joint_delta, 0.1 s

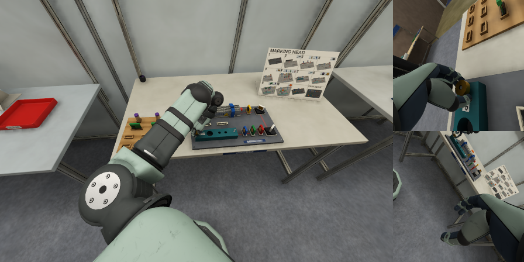R joints 149 36 -66 97 -69 -42 -80, 323 -485 182, 0 0 -100, 57 82 0, 51, tips 12 8 104, 20 71 105, 5 71 105, -8 34 56. L joints 100 7 -31 51 -73 -77 -139, 468 337 58, -1 1 -100, 99 -11 -1, 26, tips 13 -21 103, 20 -61 105, 5 -59 104, -8 -36 47. Torso joints 777. Base. Head 40 52. Camera 113 47 653, 47 40 -78, 64 -76 0

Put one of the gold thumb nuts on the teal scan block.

R500499499502500501499501t500499500i500500500m500500500r500500500 L521583631515609444563516t500509501i500493500m500491501r500501504 B500500500
